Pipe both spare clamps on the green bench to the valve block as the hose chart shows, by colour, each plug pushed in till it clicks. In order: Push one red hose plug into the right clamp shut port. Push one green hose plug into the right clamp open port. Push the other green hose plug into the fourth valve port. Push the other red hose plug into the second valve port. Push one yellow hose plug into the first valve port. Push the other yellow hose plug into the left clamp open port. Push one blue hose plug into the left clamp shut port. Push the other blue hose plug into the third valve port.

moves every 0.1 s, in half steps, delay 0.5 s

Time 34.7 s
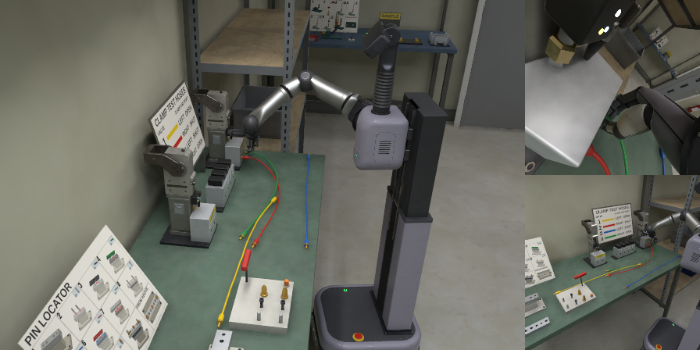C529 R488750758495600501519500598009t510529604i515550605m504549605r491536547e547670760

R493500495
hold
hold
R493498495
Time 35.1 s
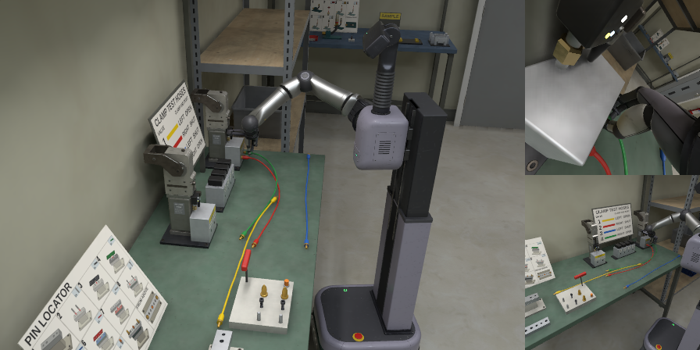C529 R488750758495600501518500598008t512529604i521550605m504549605r491537547e546670760

hold
R489500494
R485500493
R480498491
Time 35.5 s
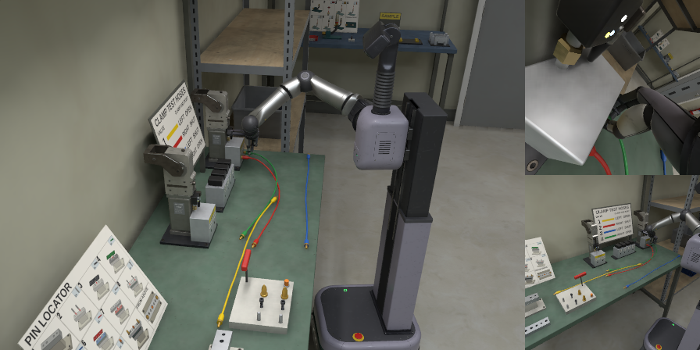C529 R488750758495600501517500598008t512529604i520550605m504550605r491537547e546670760

R476498492
R472498493
R470500491
R468500491
R468500489498498500500
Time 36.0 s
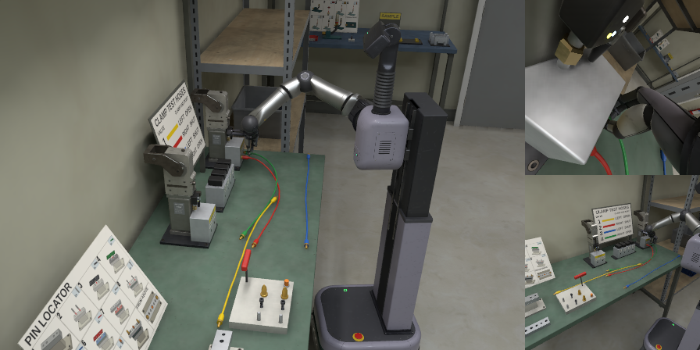C529 R487750758495600501518499598008t511529604i519551605m504550605r491537547e546670759

R472500491
hold
hold
R476500490
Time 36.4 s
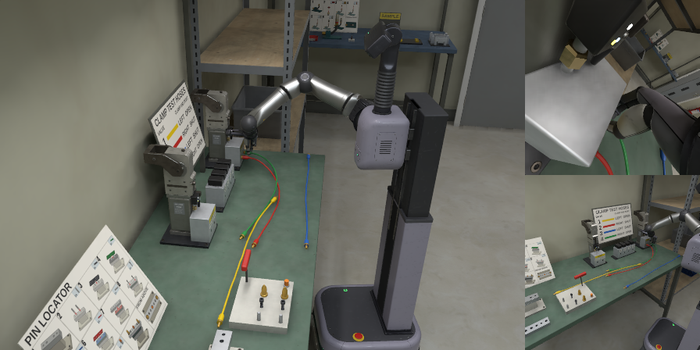C529 R486749758495600502518499598008t511530604i519551606m504550605r491537547e545671758

hold
hold
R489500494
R500502498499496506500
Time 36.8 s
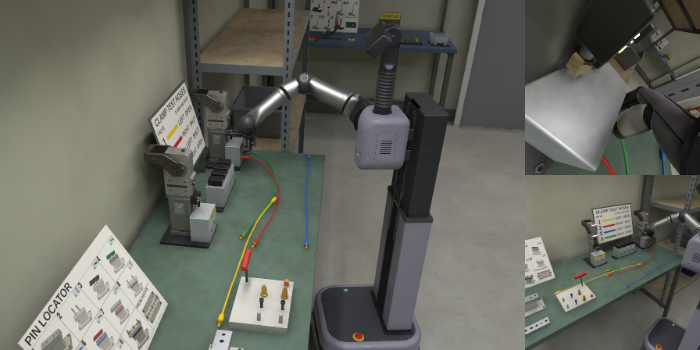C529 R486749758497600501519499598008t510531603i519552606m504551606r491537547e544671757

R506502499
R510502500
hold
R506502499500498500500
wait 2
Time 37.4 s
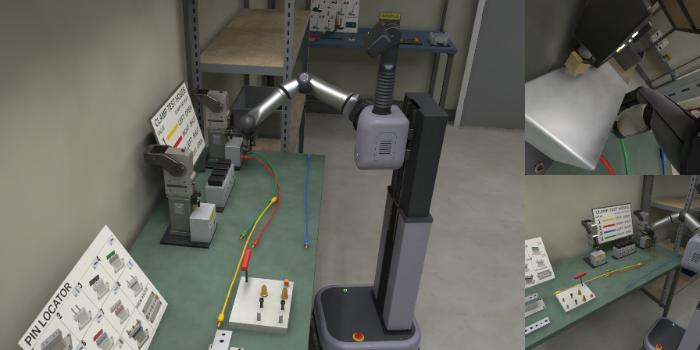C529 R486749758495600501518500598008t511530604i519552606m504551605r491537547e545670759

Rt503528486i497484493m500486492
Rt501510497i499494498m500495498
Rt500499500i500501500m499501500
Rt500498500i500502500m499502500
Rt499497500i500503500m499503500
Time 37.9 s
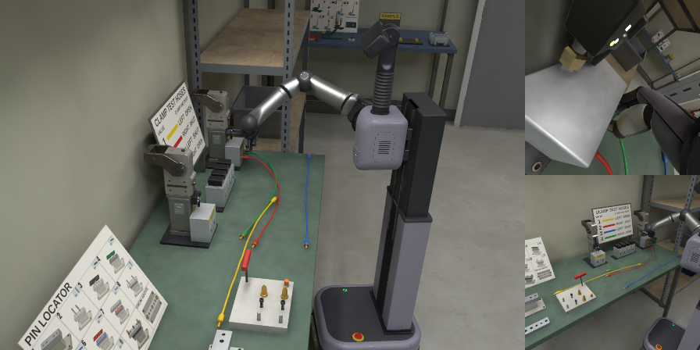C529 R487750758495600501517500599008t513530604i520551606m505550605r491537547e546670760

Rt499497500i500504500m500504500
Rt499494500i500505500m500505500r500498503
Rt500494500i500503500r500498505
Rt500497500r500498506
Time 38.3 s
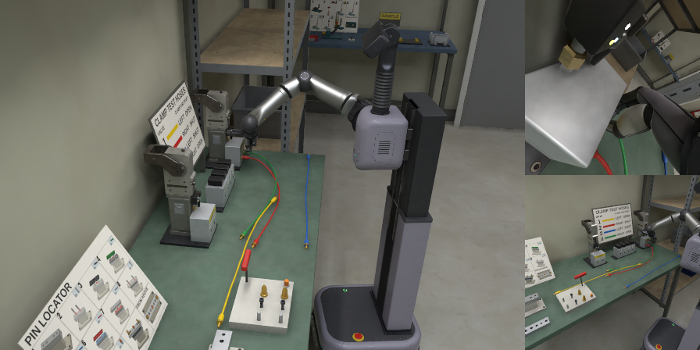C529 R487750758495600501517500599012t513528604i520553606m505551606r491537547e546670760

Rr500499505
R502494498
R504482497r500500502
R508464497500500502500
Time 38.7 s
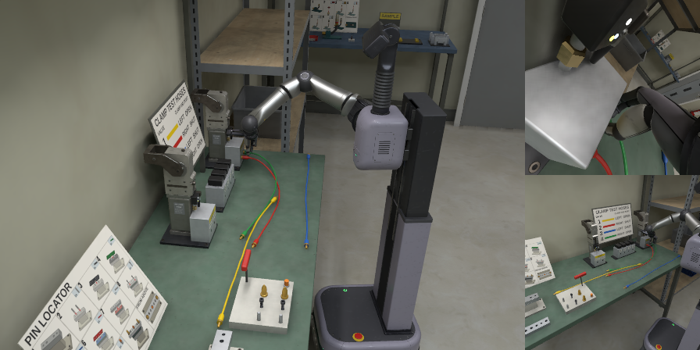C529 R487750758495600501517500599021t512523604i520557606m505556606r491535549e547670760

R517444495502502512500i500499499
R527432493504506526500e545468537
R537430494509510543500
R541438491514512558500
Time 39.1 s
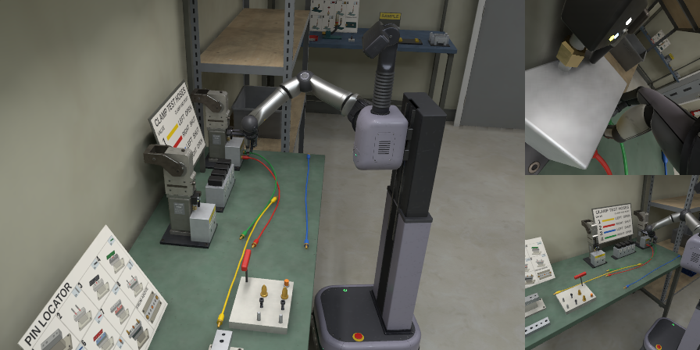C529 R487749758495600501517500599024t512521604i520558606m505557606r491534554e547670760

R543446491515514566500
R542454487516514570500
R542456487518514570500
R540458487518514568500
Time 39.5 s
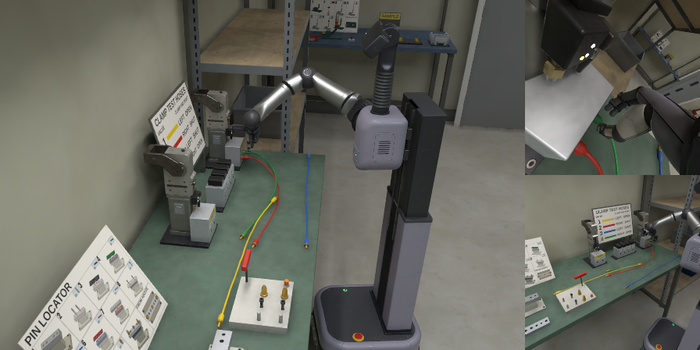C529 R490740758484599503519500598023t512521604i520557605m505557606r491534555e553665765

R537458490516512558500
R531462491514510548500
R521472492509506531500
hold
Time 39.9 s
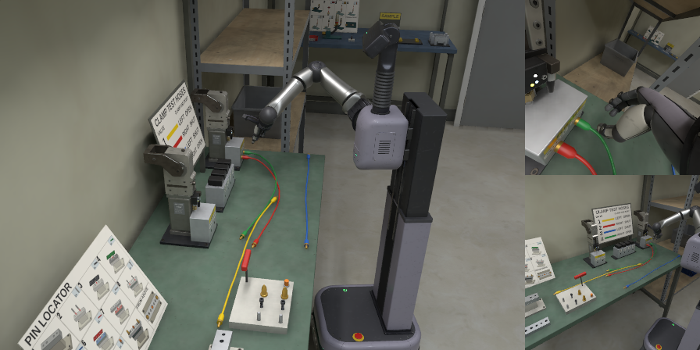C529 R495732757450586514526499596023t512521604i520557605m505557606r491534555e561662771

hold
hold
hold
hold
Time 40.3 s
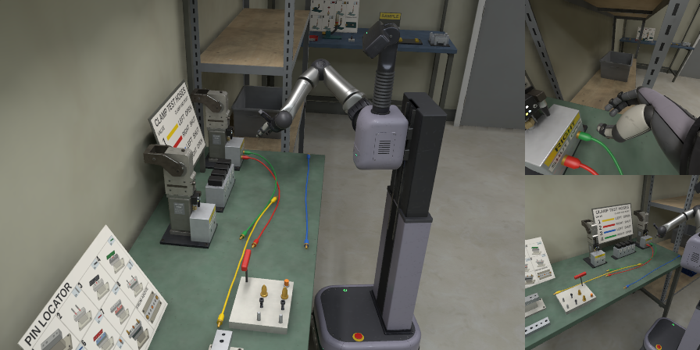C529 R500726756431568523532500595023t512521604i520557605m505557606r491534555e563661772

B501504500
B506515501
B511530502
B516542503
R496498489502500500500 B517547504
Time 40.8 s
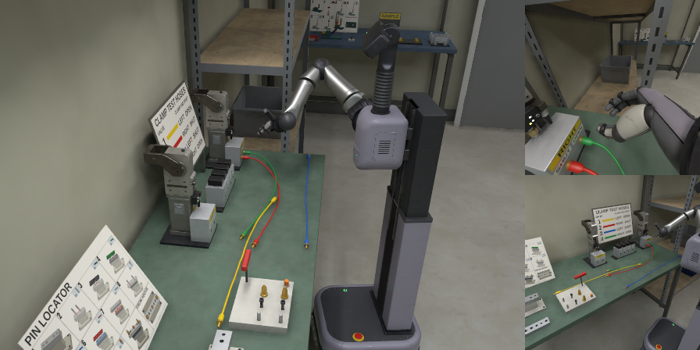C529 R500725756428565525532500595023t512521604i520557605m505557606r491534555e563660772

B516543504
B512532502
B506515501
hold
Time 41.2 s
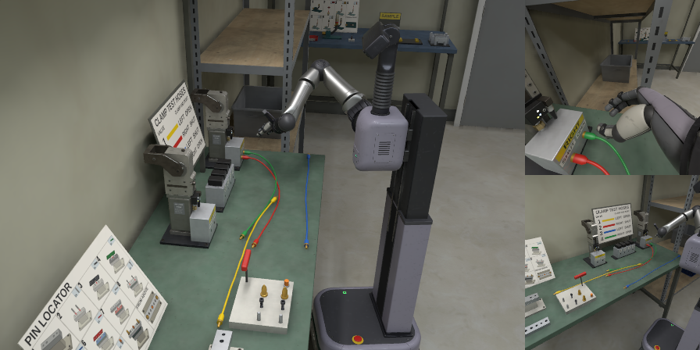C529 R496725745428565524532500595023t512521604i520557605m505557606r491534555e559660760

hold
hold
hold
hold
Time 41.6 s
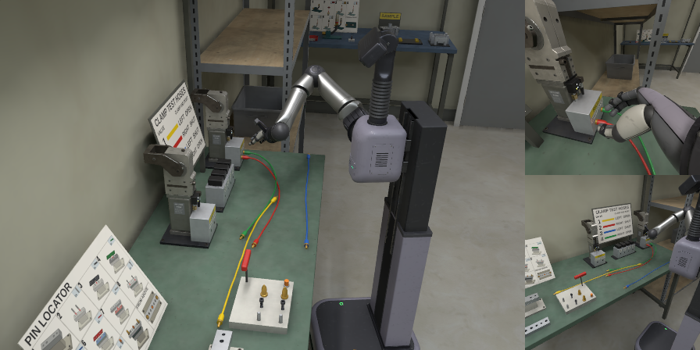C529 R490724728428565524531499595023t512521604i520557605m505557606r491534555e554661746

hold
hold
R503502469500496498500
R504504435499492496500
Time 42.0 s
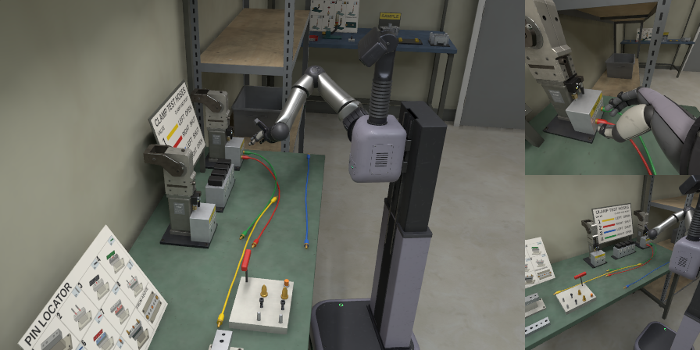C529 R491725730427565524531500595023t512521604i520557605m505557606r491534555e554661747

R505508392499484492500
R507512363498478488500
R508516347497470484500
R509518339497464480500
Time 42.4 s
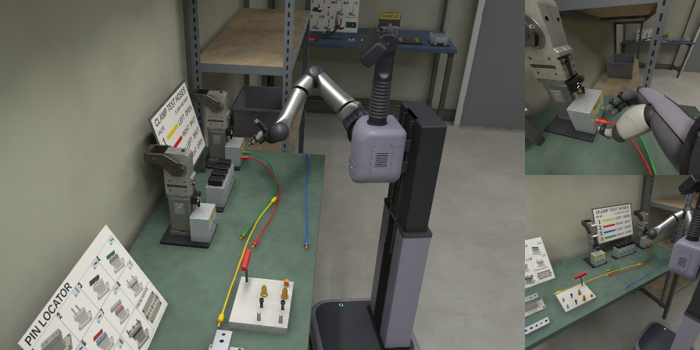C529 R491725730427565524531500595023t512521604i520557605m505557606r491534555e553660746

R509518337496458476500
R506518335498454474500
R504520335499448470500e455504410
R502522336503442467500e460508413
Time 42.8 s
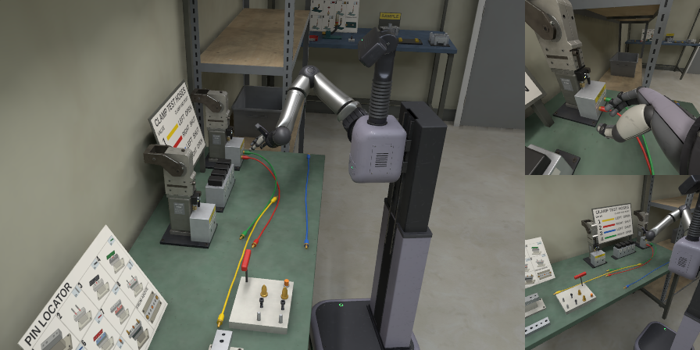C529 R492727710429569516521499598023t512521604i520557605m505557606r491534555e544658735

R501524338507436465500
R499524342510432464500
R498524348514430463500
R496526357516428463500
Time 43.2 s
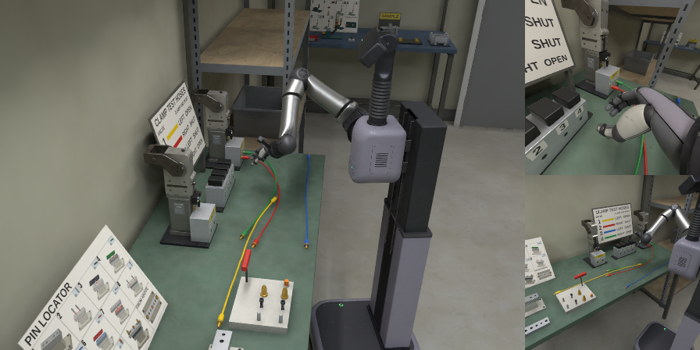C529 R493730684437578499497499600023t512521604i520557605m505557606r491534555e535656720

R493526367521428466500
R490528376523426468500
R488530384526426472500
R485532391528426473500
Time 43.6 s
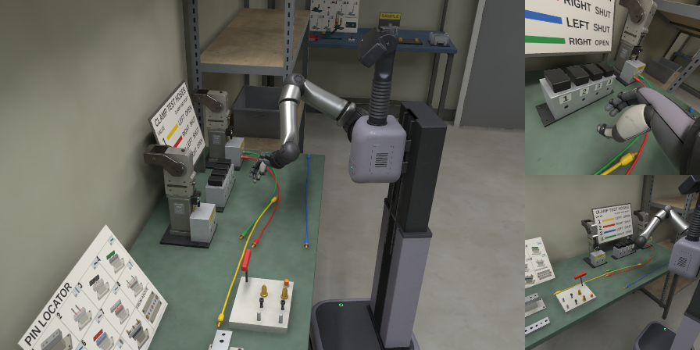C529 R493734662454588486467498594023t512521604i520557605m505557606r491534555e530658706

R482536402533428477500
R478542412533432481500
R473548431526446488500
R470550450517464493500
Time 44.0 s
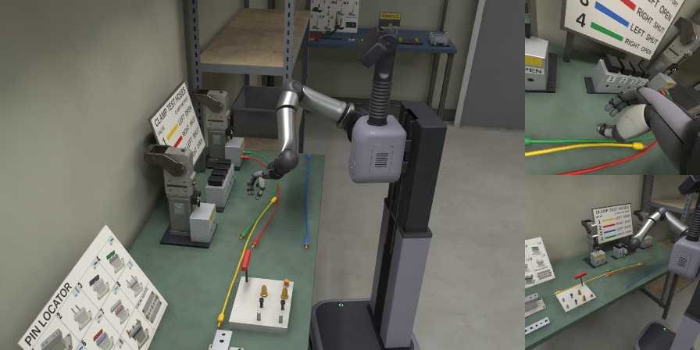C529 R493739641478596483433498575023t512521604i520557605m505557606r491534555e528661694

R476536474
R486520488504492499500
hold
hold
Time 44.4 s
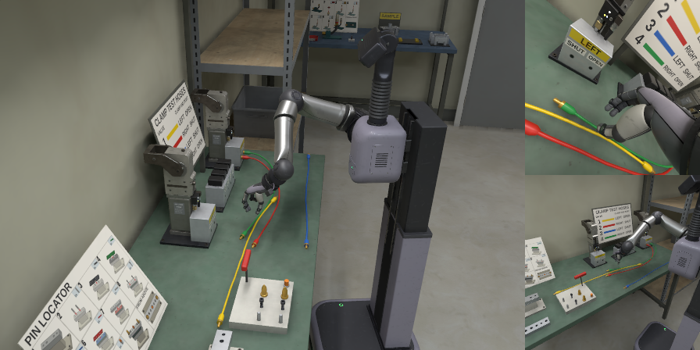C529 R491745625496600495410498544023t512521604i520557605m505557606r491534555e527667682

hold
hold
hold
hold
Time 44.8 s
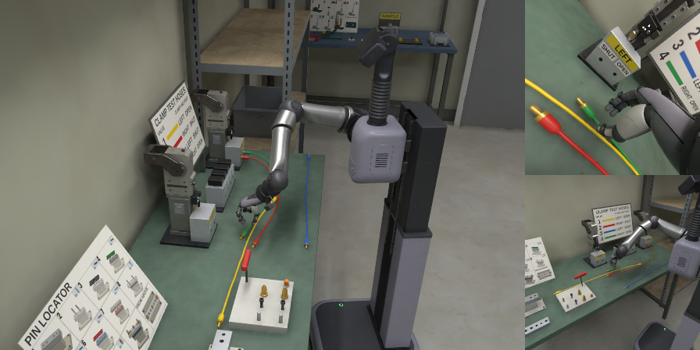C529 R488751621498600501406498533023t512521604i520557605m505557606r491534555e526671678

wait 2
R492510489500506500500
R486522478500514500500
R484534474500514500500
R489540480500512500500
R494540489
R499534496
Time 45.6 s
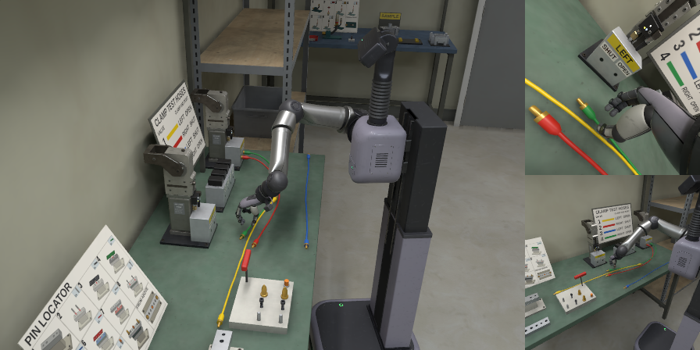C529 R487752620498600501406498534023t512521604i520557605m505557606r491534555e526671678

R500522498
hold
hold
hold
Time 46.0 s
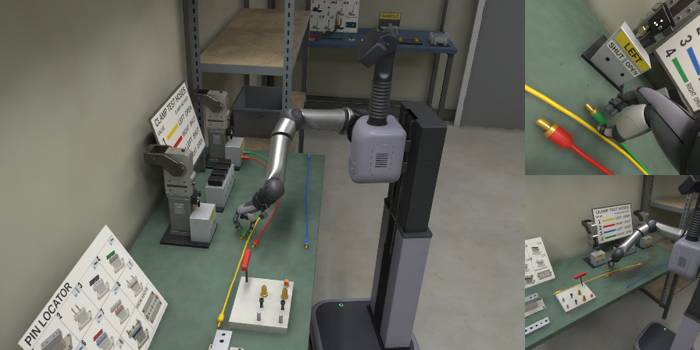C529 R485757617499600501408499540023t512521604i520557605m505557606r491534555e527678672

Rt501502501i500498501m501495500
Rt501503501i500497501
Ri500496501m500494500
Rt501504501i500494500m500494500
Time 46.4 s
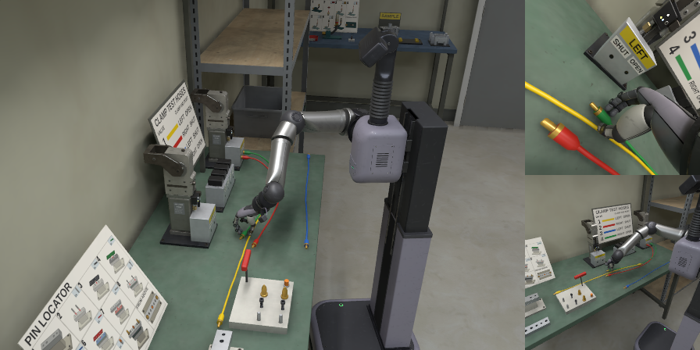C529 R485758617499600500408499540022t512522604i520557605m505557606r491534555e527679671

Rt501505500i500493500m500494500
Rt501500500i500493500m500494500
Ri500493499m500499499
Rt501506499i499496499m500497499
Rt502516496i499494497m499494497r500500499
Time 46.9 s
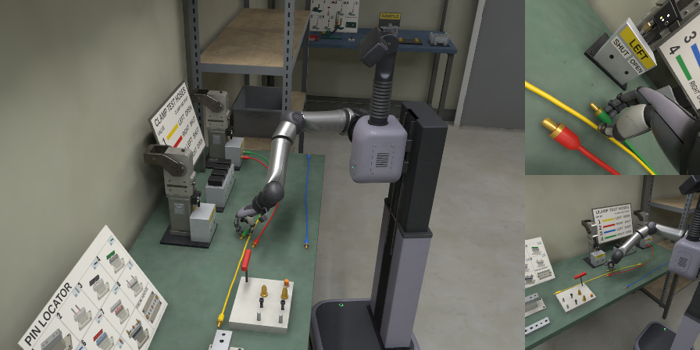C529 R485758617499600500408499540016t512523605i520553606m505551606r491534555e527679671

Rt503523493i498491496m499490496r500500497
Rt503525491i498490495m499490494
hold
Rm500491495r500500498
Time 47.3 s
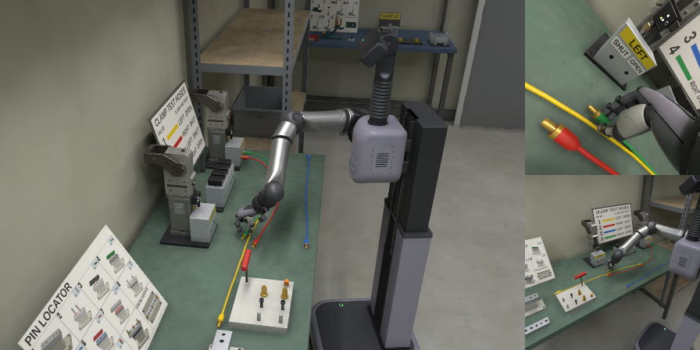C529 R485758617499600500408499540012t511523605i520547606m506547605r491534555e527679671

Rr500500498
Rr500500498
hold
Rt503524491r500501498
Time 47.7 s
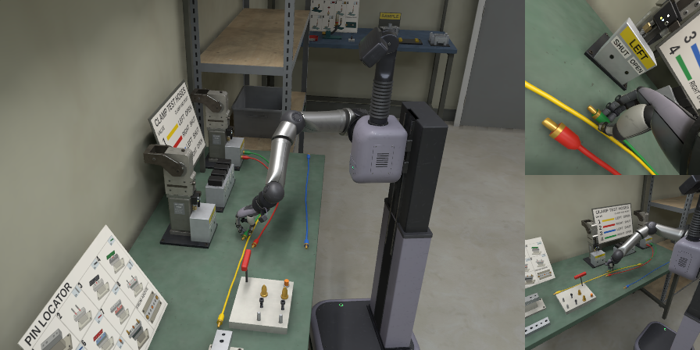C529 R485758617499600500408499540009t511525605i520546605m505546605r491534552e527679671

R498510502
R503492506
R510472513502502502500r500501498
R521456531500512502500
R532444552500524502500
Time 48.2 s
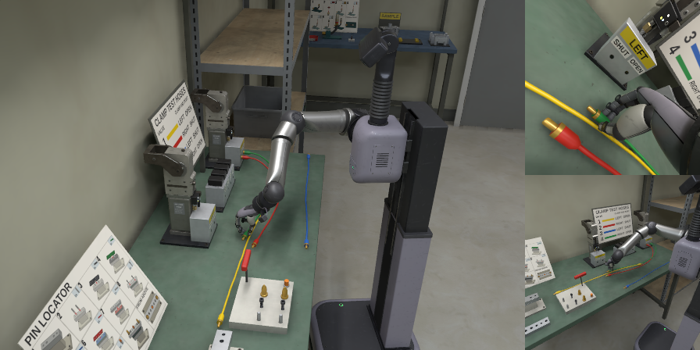C529 R485758617499600500408499540009t511525605i520545605m507546605r491535549e527679671

R540450571500536500500
R537462583500544500500
R533472592500548500500e495474558
R530478597500552498500
R528482603500552498500
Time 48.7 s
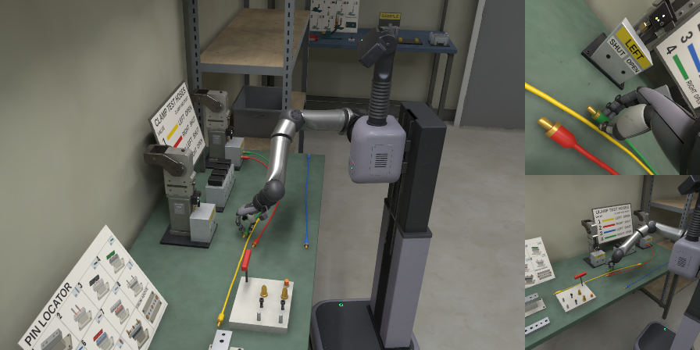C529 R487754619498600501410498543008t511525604i520546605m507547605r491536547e527674675

R527484607500552498500
R526486611500552500500
R524488616500552500500
R523490620502552500500
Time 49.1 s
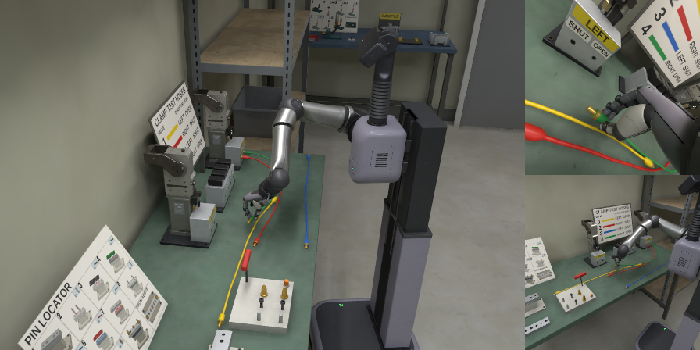C529 R493748634498600501424498565008t511526604i520546605m507547605r491536547e526668684

R521492622500552498500
R520494624500552498500
R518496627500552498500
R516500627500552498500
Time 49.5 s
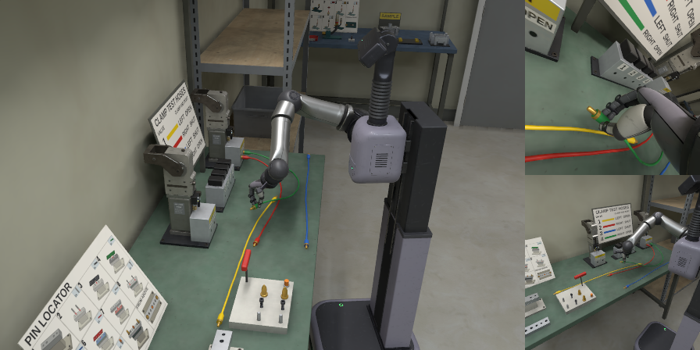C529 R496746649499600500443499582008t511526604i520546605m507547605r491536547e526665695

R514502625500552500500
R511504620500552500500
R507508608500550500500
R501512585502544500500
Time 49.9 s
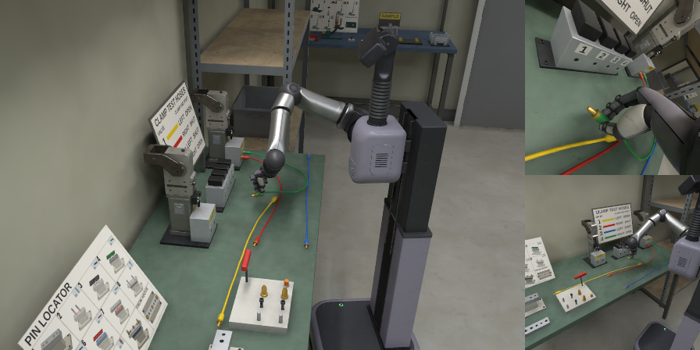C529 R499745669499600500468500595008t511526604i520546605m507547605r491536547e528663709

R497514557502536500500
R497512531
R498506512500512500500
hold
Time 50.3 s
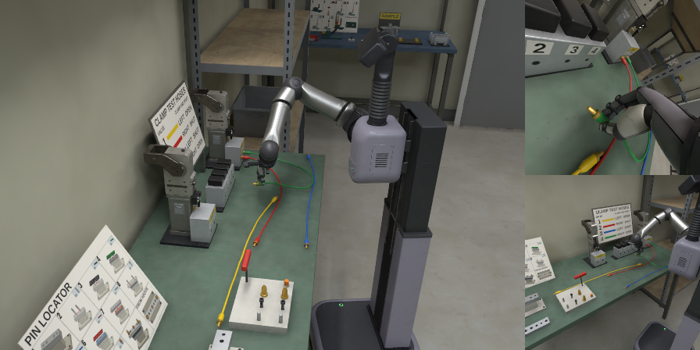C529 R501745689499600500496500600008t511526604i520546605m507547605r491536547e533663723

hold
hold
hold
hold
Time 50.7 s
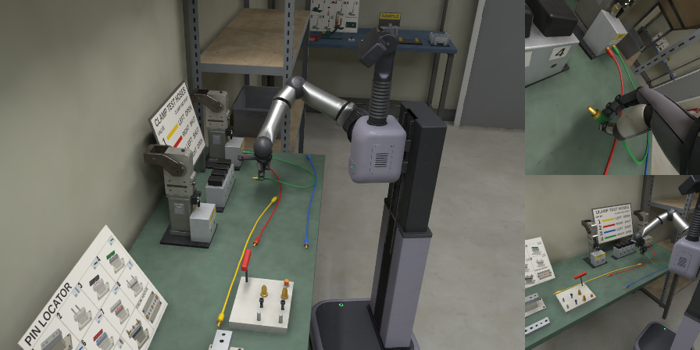C529 R500748698500600500514500599008t511526604i520546605m507547605r491536547e534665726

hold
R501498496
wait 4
R484502501500504502500
R464506506501512504500
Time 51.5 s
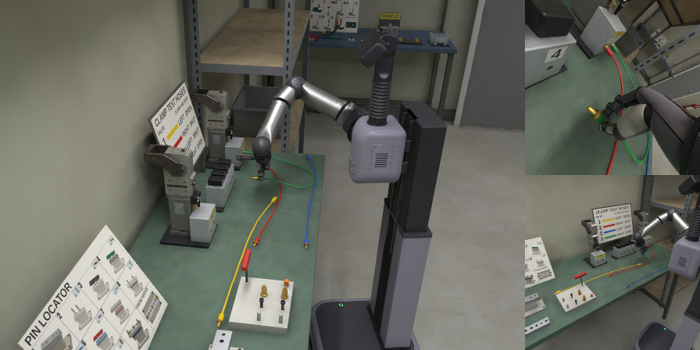C529 R500748698500600500516500599008t511526604i520546605m507547605r491536547e534665726

R443510509503520506500
R431510511503524508500
R431506511503520508500
R440504507
R454500505500506502500
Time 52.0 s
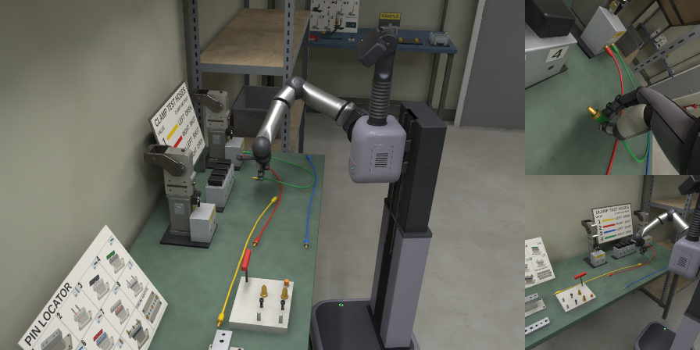C529 R498748699499600500518500598008t511526604i520546605m507547605r491536547e533666726

R466498503
R476498502
R482498501t505524492i497490497m497489495
R486498500500500502500
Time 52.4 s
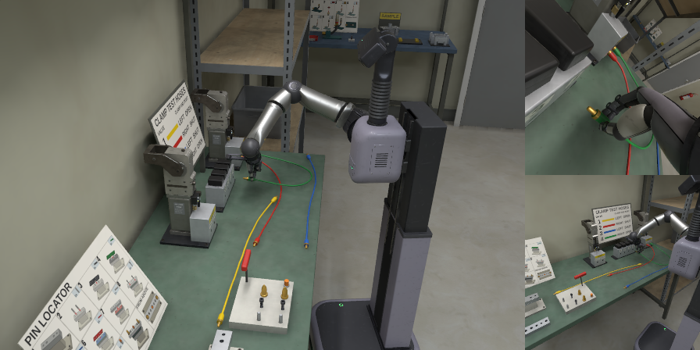C529 R487750701496600502529500596008t511526604i520546605m507547605r491536547e530669721

R488496500
R490498500t504522491i498488494m500489494
R490498500
R488498500
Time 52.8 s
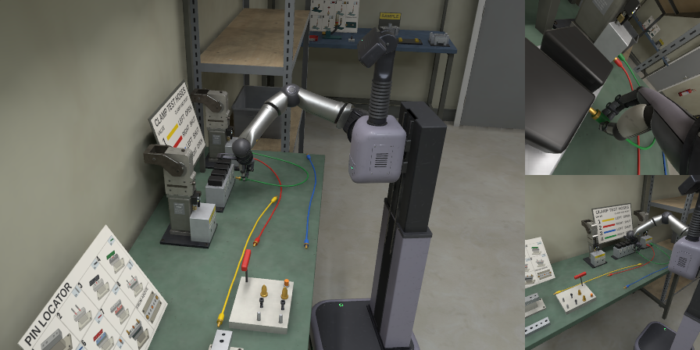C529 R483750701496600501530500595008t511526604i520546605m507547605r491536547e529671719

R486496498
Rt503521492i497487494
R488498498
Rt504518494i497488495
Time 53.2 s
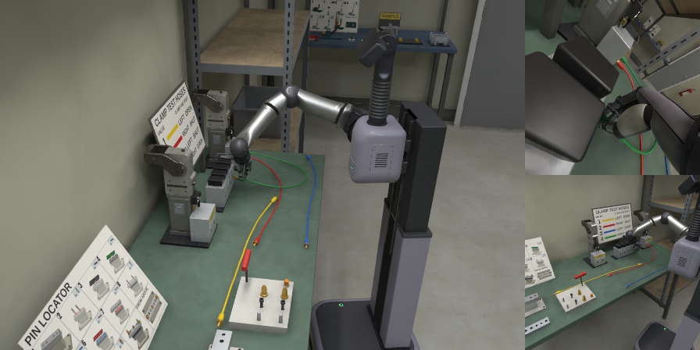C529 R481750701496600502530500595007t512527605i520547606m503546605r491536547e528671718

Rt503512497i497491497m501491496
Rt503507498i498494498m502494497r500500501
Rt503506498r500499503
Rt502503499i500500501m501500500
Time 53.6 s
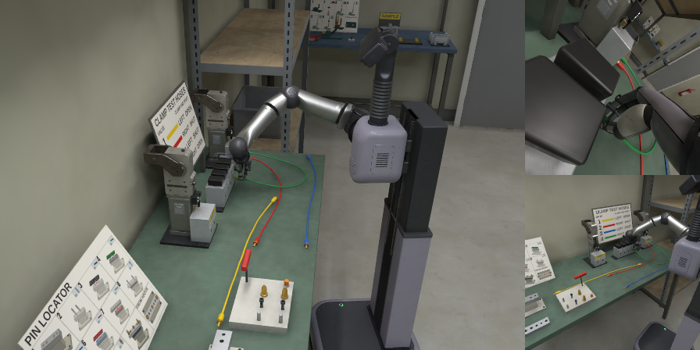C529 R481749702496600502530500595007t510528604i521547605m503547606r491536547e528672718

Rt501505499m500499500
Rt500499502i501500502m500500502r500499506
R506498499t500500502
R504498499t500501501
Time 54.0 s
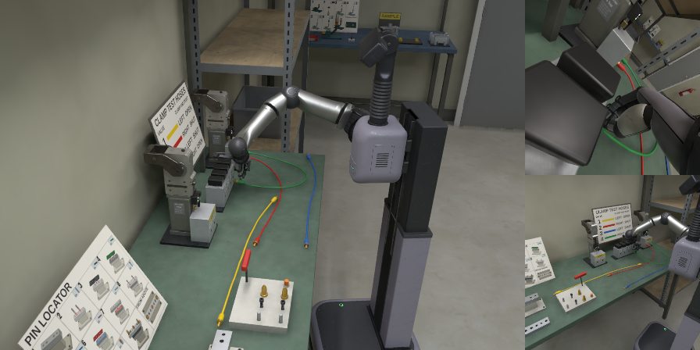C529 R479750701495600501530500595000t512534603i519541603m505542603r491536547e528672717

Rt500504500
Rt501506498i499496499m499497499
Rt502514494i498493497m499493496r500500498
Rt501508497i499495498m500495498
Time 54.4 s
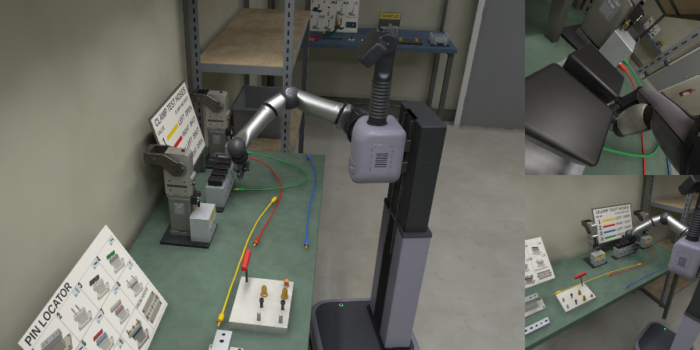C529 R479750701495600501530500595000t512533604i520542606m505542605r491534554e528672717

R504498497500498500500t501503499i500499499m500498499r500500498
R517498493500490502500t501499500i501504501m500502500
R534498486502478502500t500493501i501511502m500510501r500500501
R543498477503466504500t500488500i500516501m500514500r500500502
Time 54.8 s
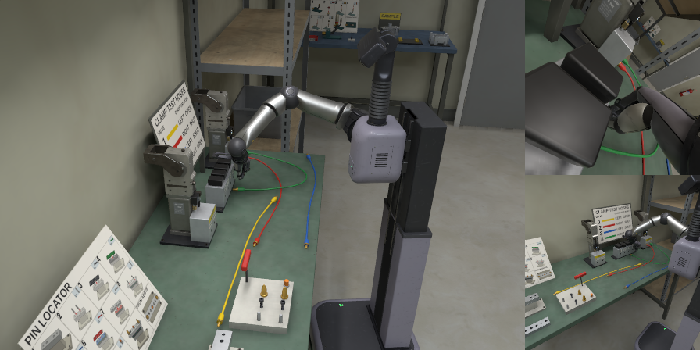C529 R479750702495600501530500595000t513535604i520541605m505542605r491534555e528672718

R542500469505460503500t500488500i501515500m500514500
R534506462503460504500i500512500
R526508459502464502500i500506499r500500501
R517508467502474502500
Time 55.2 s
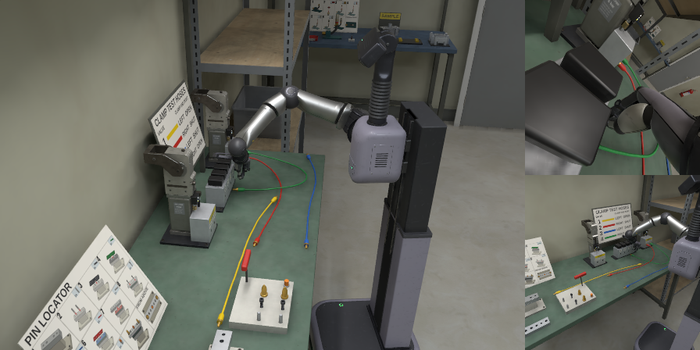C529 R481750701495600501526500597000t512533604i520541605m505543605r491534553e529670719

R509504478
hold
hold
hold
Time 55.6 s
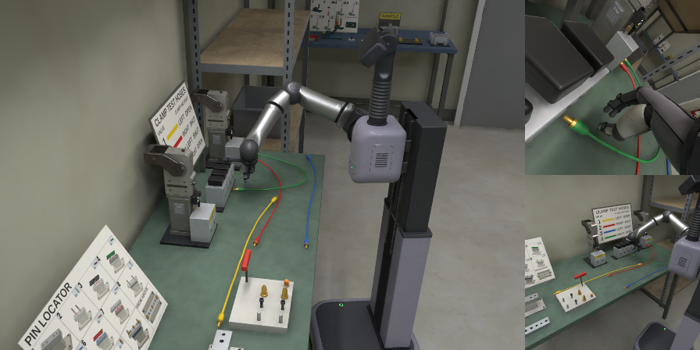C529 R486750697493600502507499600022t512522604i520556606m505557605r491534555e530667720

hold
hold
R500498498
hold
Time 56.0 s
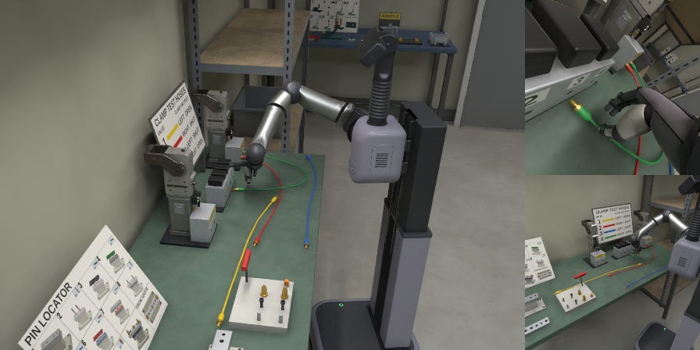C529 R487751694492600502498498600023t512521604i520557605m505557605r491534556e530667718

hold
R500500498
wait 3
R483504497500502500500
R467512493500504500500
R461526494
R468538493500504500500
R481540497
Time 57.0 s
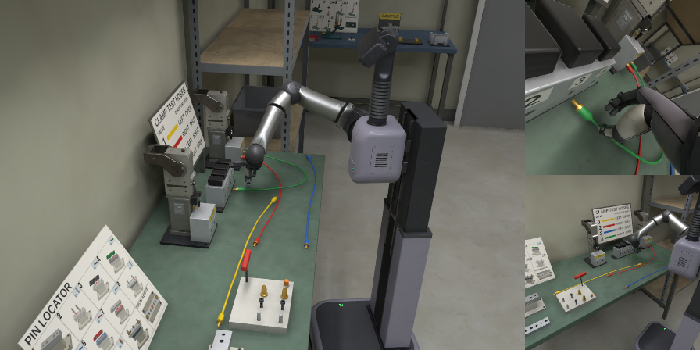C529 R487751694492600502498498600023t512521604i520557605m505557605r491534556e530667718

R491536497
R498524498
hold
hold
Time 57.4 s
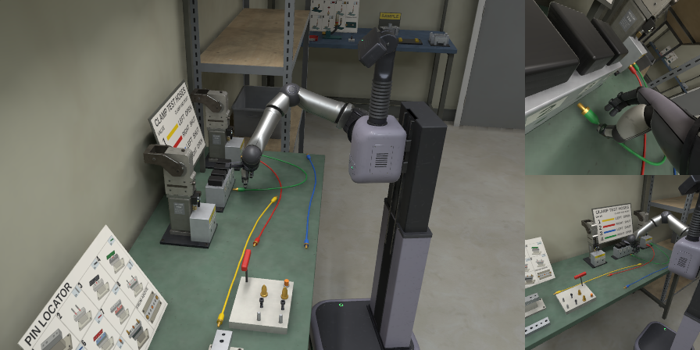C529 R482754693492600502500498600023t512521604i520557605m505557605r491534556e527671715

hold
Rt500504500i500496500m500497500
Rm500496500
Ri500495500
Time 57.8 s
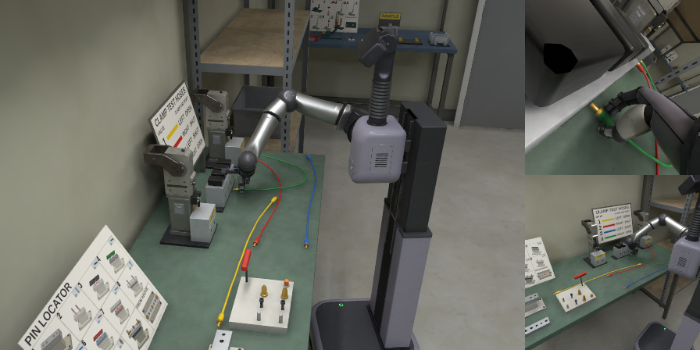C529 R481759693492600502501498600023t512521604i520557605m505557605r491534556e526674713

Rt500504500i500495500m500496500
Rt500504500i500495500m500496500
Rt500504500i500495500m500496500
Rt500505500i500498500m500496501
